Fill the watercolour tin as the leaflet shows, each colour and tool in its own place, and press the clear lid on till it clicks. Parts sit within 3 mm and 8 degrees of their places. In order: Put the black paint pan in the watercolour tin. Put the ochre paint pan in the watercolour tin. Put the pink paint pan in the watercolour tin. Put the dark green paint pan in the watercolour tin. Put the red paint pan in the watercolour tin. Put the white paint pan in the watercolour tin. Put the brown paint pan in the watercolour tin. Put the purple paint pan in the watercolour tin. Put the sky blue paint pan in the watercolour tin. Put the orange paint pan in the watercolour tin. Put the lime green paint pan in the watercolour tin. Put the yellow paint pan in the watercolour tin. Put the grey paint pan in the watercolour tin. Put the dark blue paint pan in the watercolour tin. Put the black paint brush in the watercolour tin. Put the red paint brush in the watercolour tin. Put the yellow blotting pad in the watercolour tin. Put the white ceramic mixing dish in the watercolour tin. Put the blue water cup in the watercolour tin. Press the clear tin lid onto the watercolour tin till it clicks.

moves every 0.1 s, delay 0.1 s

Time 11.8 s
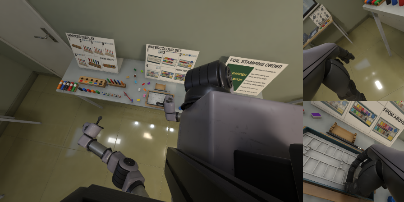C572 R528717315491599494535508593014t515526624i522565625m505545563r488543556l472540551e591633265 L385709262500600500598500481096t515512623i526395624m505394625r484394622l460398603e470631209

Rt500499500
R500500500t500499500i500501500
Rt500499500
Rt500497500i500503500
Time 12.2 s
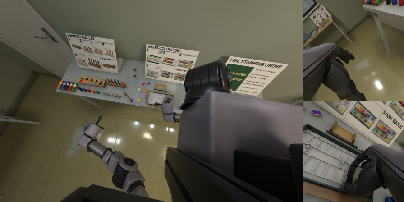C572 R527717315495600495534506594017t515524624i522567626m505545563r488543556l472540551e589634265 L386709262500600500598500481096t515512623i526395624m505394625r484394622l460398603e470631209

Rt500495500i500504500m500499503r500499503l500499502
Rt500495500m500499507r500497506l501498505
Rt500495500m500498507r500497507l501497506
Rm500500506r500499506l500499505
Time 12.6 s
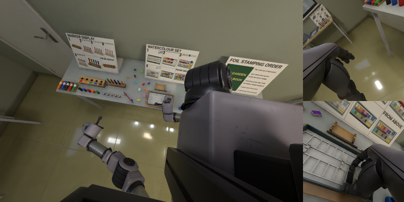C572 R527717315495600495534506594020t515523624i523571626m505544566r488542559l473539553e589634265 L386709263500600500598500481096t515512623i526395624m505394625r484394622l460398603e470631209

R500498499m500500504r500500504l500500504
R500496499m500500503r500500503
Rt499496501m500500502
R500499500t499496501
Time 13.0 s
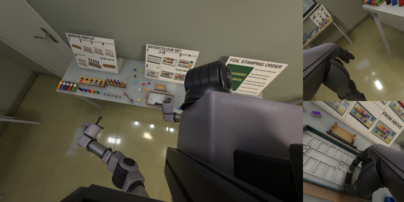C572 R528717315495600495534506594021t516521624i523571626m505543573r489540565l473538559e590634264 L386709262500600500598500481096t515512623i526395624m505394625r484394622l460398603e470631209

hold
hold
R494492504500496500500
R486486510500491499500t499495500i500502500
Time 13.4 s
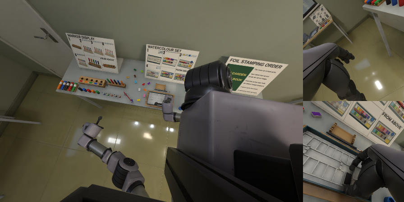C572 R527716316495600495534506594022t515520625i523571626m505543574r489540566l473538559e590634264 L386709262500600500598500481096t515512623i526395624m505394625r484394622l460398603e470631209

R473489520501484499500t500498500i500503500
R463496528501478500500t500501500
R459499532501475500500
R458500533501474500500
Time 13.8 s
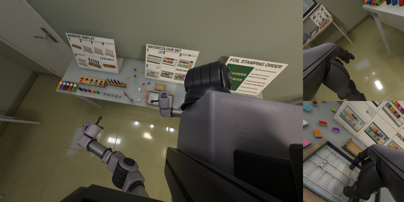C572 R515712325497600495508505600026t515518625i523574626m505543574r489540566l473538559e588637273 L386709262500600500598500481096t515512623i526395624m505394625r484394622l460398603e470631209

R458500532501475500500
R458499532501474500500
R459499532501474500500
R459499532501474500500
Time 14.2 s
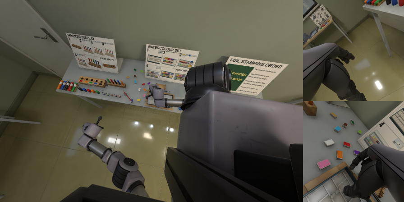C572 R497712339500600496470504595025t515518625i523574626m505543574r489540566l473538559e581642292 L386709262500600500598500481096t515512623i526395624m505394625r484394622l460398603e470631209

R458500531501475501500
R458500532501474501500
R460499531501475501500
R459499532501474501500
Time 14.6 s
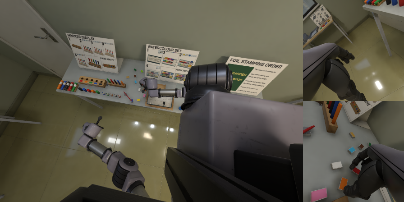C572 R479713353502600497436503576025t515518625i523574626m505543574r489540566l473538559e571643309 L386709262500600500598500481096t515512623i526395624m505394625r484394622l460398603e470631209

R459499531501475501500
R459500531501475500500
R460500531501474500500
R459500532500474501500
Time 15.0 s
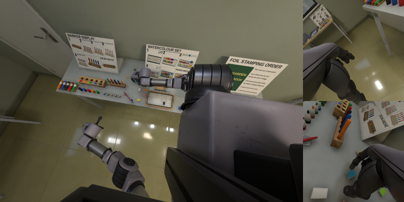C572 R461713366502600499412502547025t515518625i523574626m505543574r489540566l473538559e556643323 L386709262500600500598500481096t515512623i526395624m505394625r484394622l460398603e470631209

R460500532500475501500
R460499531501475501500
R466500525501479501500
R475502518501484501500
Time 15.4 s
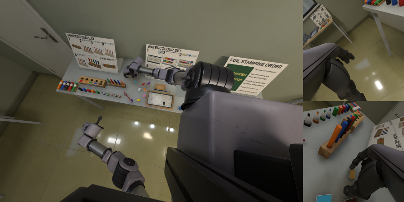C572 R444713380501600500401501512025t515518625i523574626m505543574r489540566l473538559e532639333 L385709263500600500598500481096t515512623i526395624m505394625r484394622l460398603e470631209

R487502509501491501500
R496501503500497500500
hold
hold
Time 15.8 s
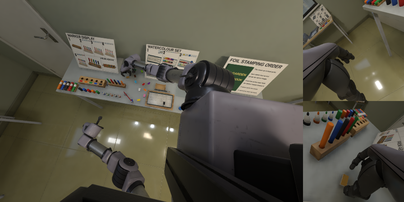C572 R439713384500600500400500501025t515518625i523574626m505543574r489540566l473538559e518634335 L386709262500600500598500481096t515512623i526395624m505394625r484394622l460398603e470631209

R502508500501502500500
R503515501501503500500
R502516500
R500512500500501500500
